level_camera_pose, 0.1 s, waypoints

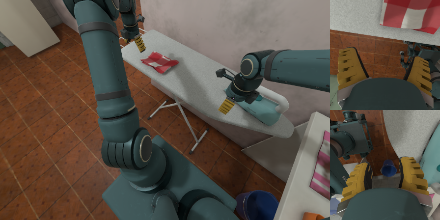R 250 447 275, 0 100 0, 65 0 76, 51. L -164 469 659, -1 100 0, 75 1 -66, 81. Camera 1494, 0 88 48, 100 0 0
R563612319500600500565500576051 L459617415499600500575501434081

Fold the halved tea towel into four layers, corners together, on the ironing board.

done
